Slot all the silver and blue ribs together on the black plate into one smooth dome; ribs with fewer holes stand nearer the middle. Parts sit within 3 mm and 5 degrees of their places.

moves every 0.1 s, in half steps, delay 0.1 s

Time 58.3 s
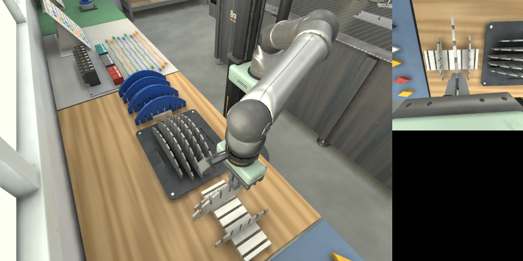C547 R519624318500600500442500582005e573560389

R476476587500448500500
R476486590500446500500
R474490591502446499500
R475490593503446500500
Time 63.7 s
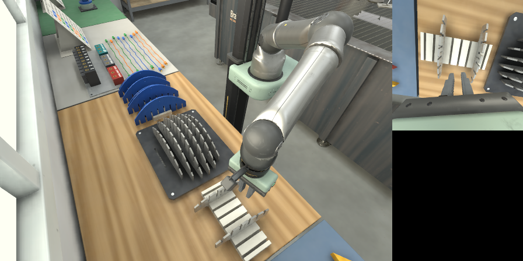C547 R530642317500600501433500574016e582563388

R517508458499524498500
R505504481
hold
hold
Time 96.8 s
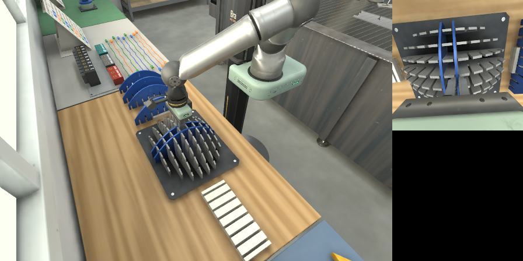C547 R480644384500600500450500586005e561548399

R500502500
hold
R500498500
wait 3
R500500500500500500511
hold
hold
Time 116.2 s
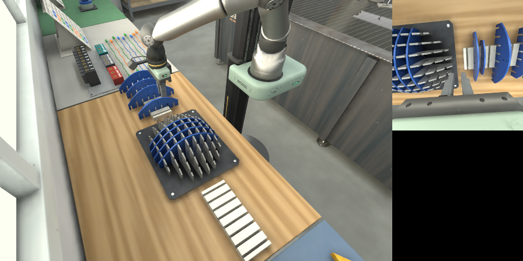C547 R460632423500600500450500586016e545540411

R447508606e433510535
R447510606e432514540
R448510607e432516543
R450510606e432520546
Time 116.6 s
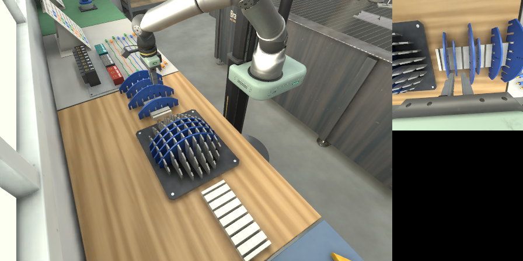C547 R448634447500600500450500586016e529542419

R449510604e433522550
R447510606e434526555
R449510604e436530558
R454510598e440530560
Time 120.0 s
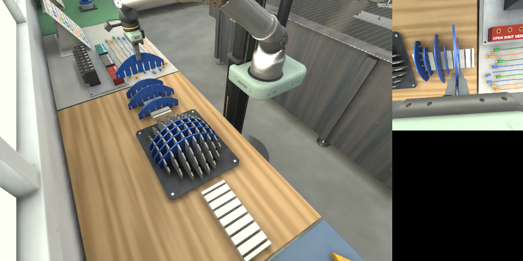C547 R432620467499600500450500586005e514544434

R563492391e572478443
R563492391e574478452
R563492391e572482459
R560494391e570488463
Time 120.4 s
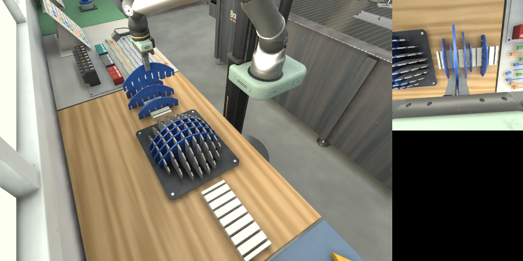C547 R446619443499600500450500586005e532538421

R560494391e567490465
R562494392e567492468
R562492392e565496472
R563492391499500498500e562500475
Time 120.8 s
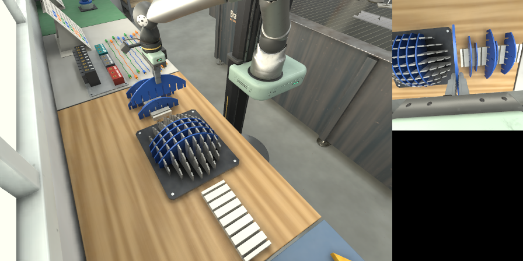C547 R460618419499600500450500586005e548536413

R563492391e558504476
R560494391e553506477
R560494391e549510478
R562494392e546514477
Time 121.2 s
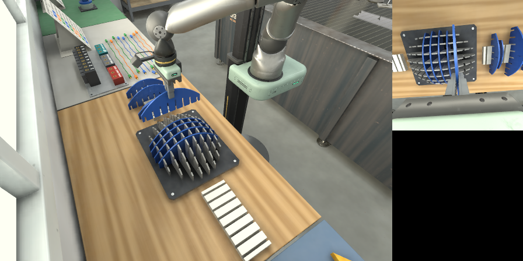C547 R474616394500600500450500586005e561536408

R560496394e542516478
R556510405e532520476
R546526421e524526475
R527536452
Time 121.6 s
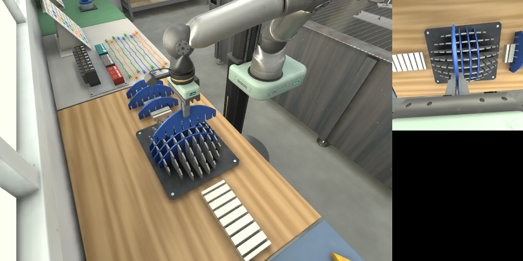C547 R488616371500600500450500586005e571540403

R510536481
R502520496
R500506500
hold
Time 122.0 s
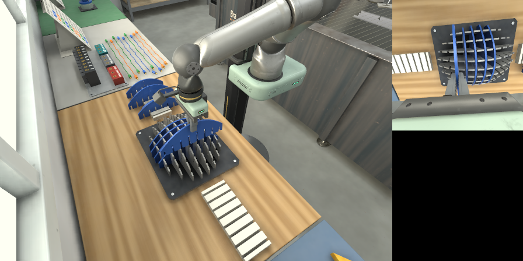C547 R492623364500600500450500586005e573544400

hold
R497512500
R497524500
R500532500
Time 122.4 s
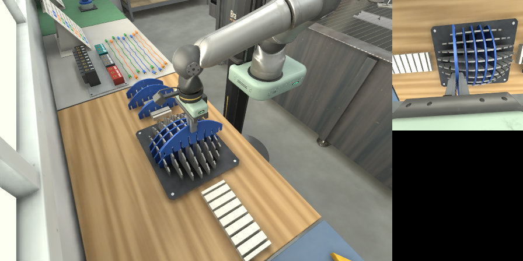C547 R492625364500600499450500586005e572544399

R500534500
R500534500
R500534500
R500534500
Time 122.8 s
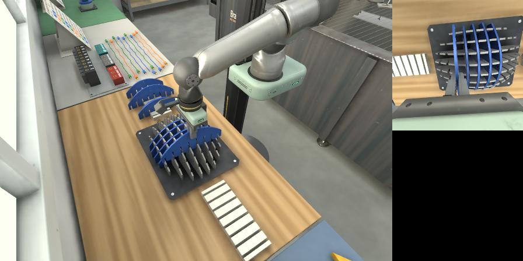C547 R491632364500600500450500586005e571547398

R500534500e499518486
R500534500
R501534502
R500532500
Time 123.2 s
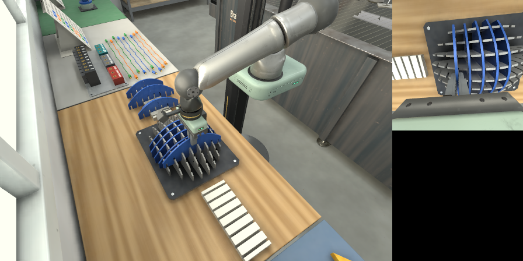C547 R491640364500600500450500586005e571551395

R500532500
R500526500
R501518502
R501508502
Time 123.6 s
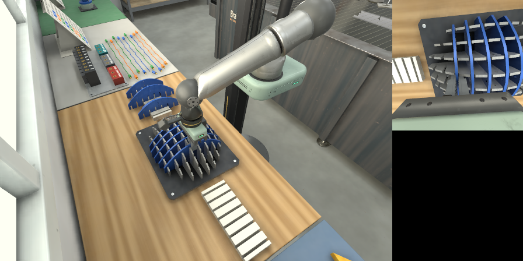C547 R491648364500600500450500586005e570553393

hold
hold
R498502501502498499511
hold
hold
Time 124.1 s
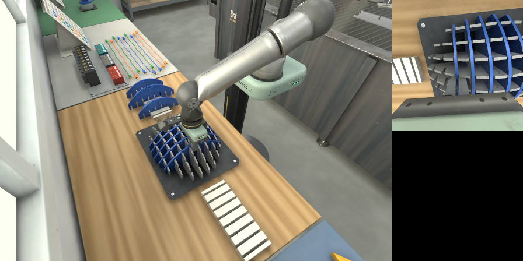C547 R491649364500600500449500586007e569554393

R502500499500500500500
R502490499
R500472500
R497448505e507480512
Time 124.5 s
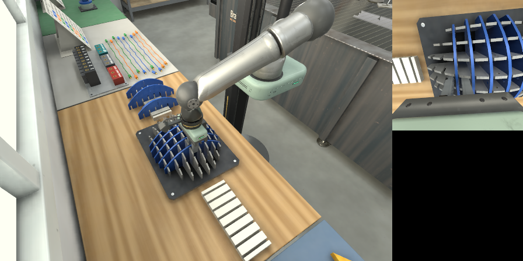C547 R491648364500600500449500586016e569554393

R495426512e508470519
R484432534e499466524
R465456570e483466527
R451482598e468470527
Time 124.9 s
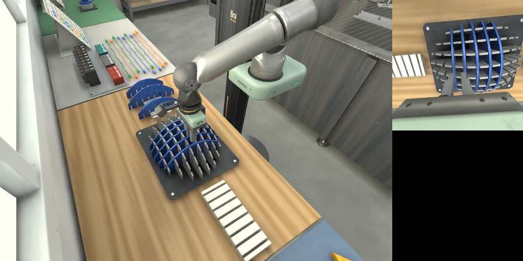C547 R490634368500600500449500586016e570547397

R447498609e458478524
R447506611e454484523
R446508614e449486524
R446508614e444490526
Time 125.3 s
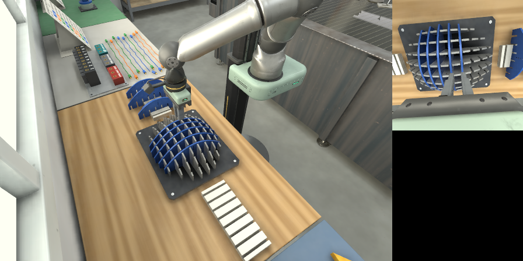C547 R478633391500600500449500586016e562542403

R445508613e439494527
R445508613e436498527
R445508613e433500529
R445510613e431504533
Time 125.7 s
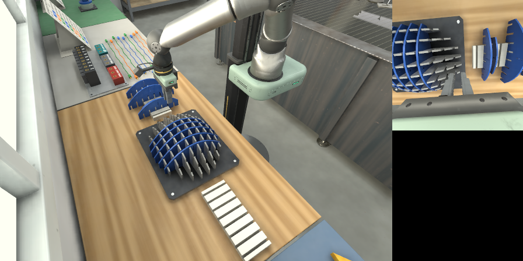C547 R465635417500600500449500586016e548540409

R445510613e428510536
R447510611e428512538
R450510606e431514542
R457508590e442514537
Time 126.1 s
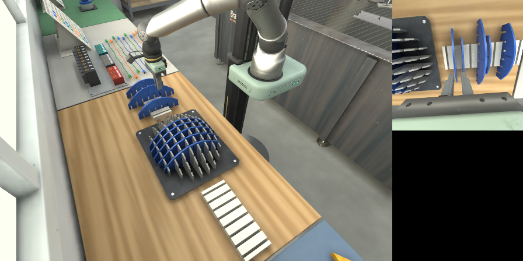C547 R453637442500600500449500586016e532542417

R470506561e462512526
R484502531e480506514
R495500512
hold
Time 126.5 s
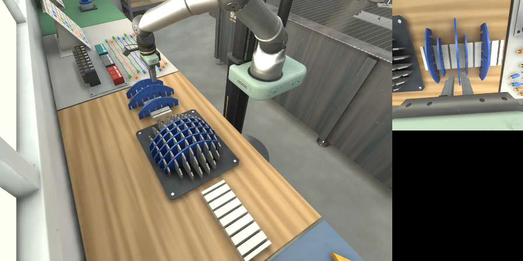C547 R446638456500600500449500586016e522544423

hold
hold
R492508494
R481520487
R473540483
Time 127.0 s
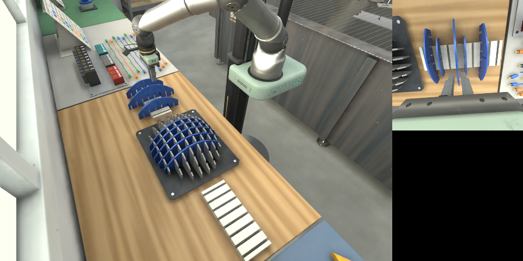C547 R445639456500600500449500586016e522545423

R473552486
R482548491
R493536495
R500518500
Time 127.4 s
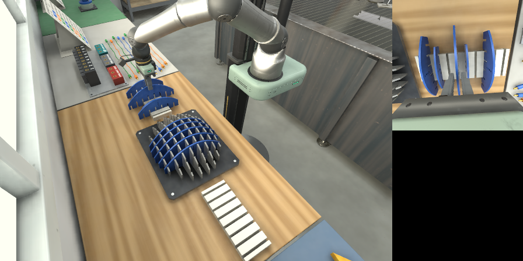C547 R440649453501600500449500586016e516552422

R500506500498500501484
hold
R500500500500500500500
hold
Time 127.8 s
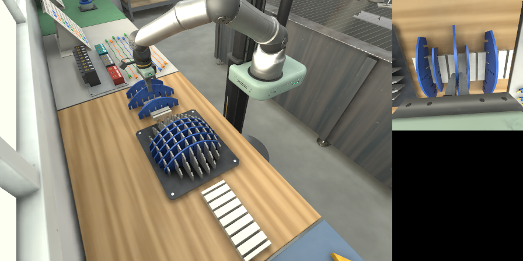C547 R440651453500600499449500586005e515553422

R502498499
R502488499
R500470500e509492498
R500442500e516480500
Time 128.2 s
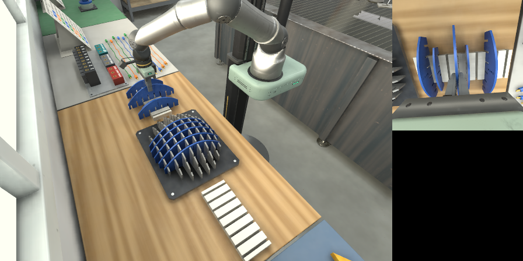C547 R440649453500600500449500586005e516552422

R500418500e524466507
R503400495e530458509
R509396482e538458505
R526416456
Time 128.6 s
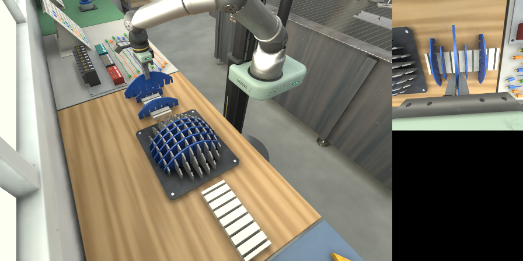C547 R441630452500600500449500586005e521546423

R541446427
R551470408
R555484400e569488461
R559490395
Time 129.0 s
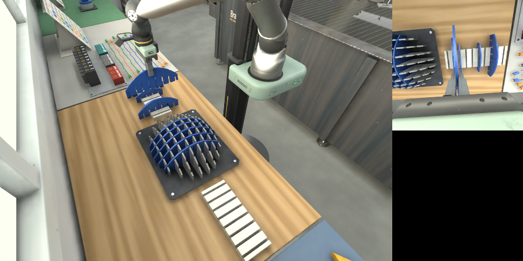C547 R450619435500600500449500586005e534538419

R560490394
R558490398
R557492399e560502472
R553504404
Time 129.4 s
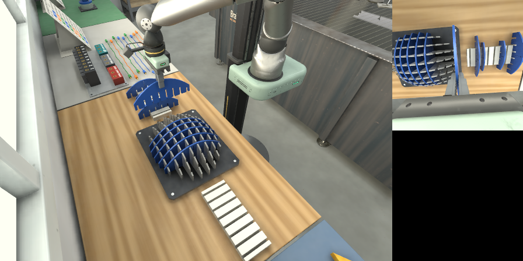C547 R462618415500600500449500586005e550536412

R546516418
R528526449
R511530478
R503520495
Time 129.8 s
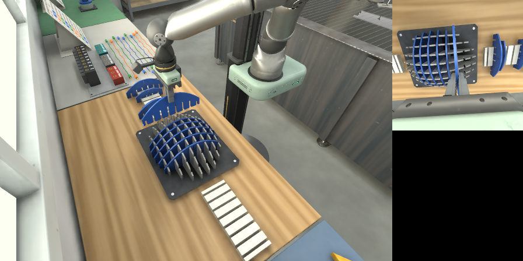C547 R472622397500600500449500586005e559538407

hold
hold
hold
R501512502
R501526502
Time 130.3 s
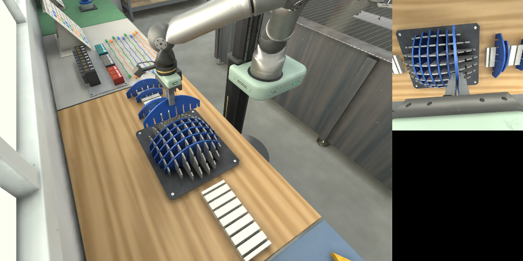C547 R472624397500600500449500586005e559539406

R500534500
R500534500e494518484
R500534500
R500534500
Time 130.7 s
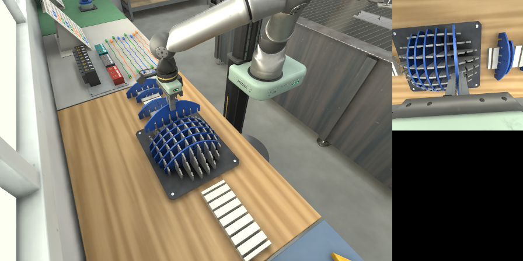C547 R472631397500600500449500586005e557541404

R501534502
R501534502
R500534500
R500534500
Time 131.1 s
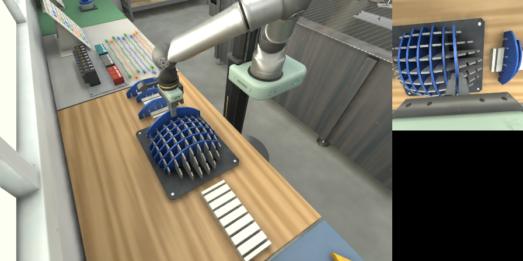C547 R473639397500600500449500586005e556544402

R501534502
R501532502
R500526500
R500518500502500499500
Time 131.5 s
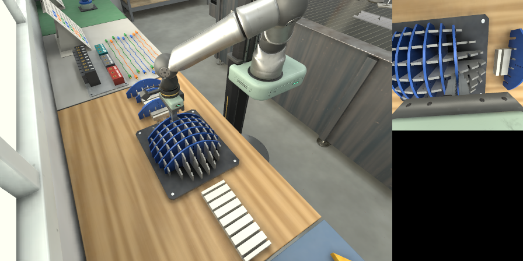C547 R473646397500600499449500586005e554547401

R500508500
hold
hold
R500500500
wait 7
R500500500500500500511
hold
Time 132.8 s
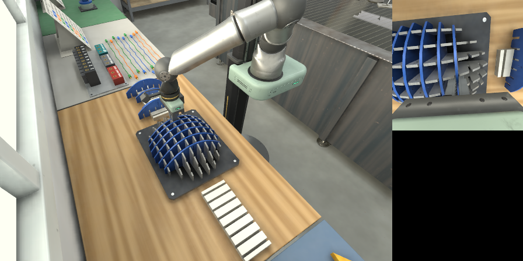C547 R473648397500600500449500586005e553548400

hold
hold
R500496500
R500482500
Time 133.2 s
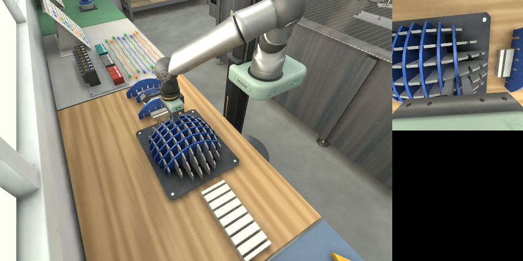C547 R473648397500600500449500586016e553548400

R500466503
R496444511
R488434526
R471452560e482478525
